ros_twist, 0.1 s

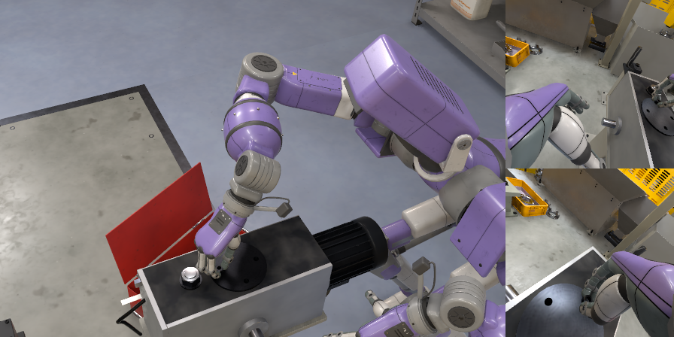R 652 -47 640, -1 0 -100, 96 28 -1, 7, tips 17 36 123, 23 59 125, 7 57 124, -10 42 57. L 489 177 676, 7 -74 -66, -91 -33 27, 96, tips 15 12 123, 21 -106 124, 4 -106 125, -13 -107 122. Camera 959 648 1690, -33 -62 -71, -90 43 4

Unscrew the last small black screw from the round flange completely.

right_twist: {linear: {x: 0.000, y: 0.000, z: 0.000}, angular: {x: -0.01, y: 0.00, z: 1.82}}
right_gripper: {position: 0.000}
right_thumb: {thumb_x: -0.001, thumb_y: -0.010, thumb_z: 0.010}
right_index: {index_x: 0.006, index_y: 0.009, index_z: 0.005}
right_middle: {middle_x: 0.000, middle_y: 0.000, middle_z: 0.000}
right_ring: {ring_x: 0.000, ring_y: 0.000, ring_z: 0.000}
left_twist: {linear: {x: 0.000, y: 0.000, z: 0.000}, angular: {x: 0.00, y: 0.00, z: 0.00}}
left_gripper: {position: 0.096}
left_thumb: {thumb_x: 0.000, thumb_y: 0.000, thumb_z: 0.000}
left_index: {index_x: 0.000, index_y: 0.000, index_z: 0.000}
left_middle: {middle_x: 0.000, middle_y: 0.000, middle_z: 0.000}
left_ring: {ring_x: 0.000, ring_y: 0.000, ring_z: 0.000}
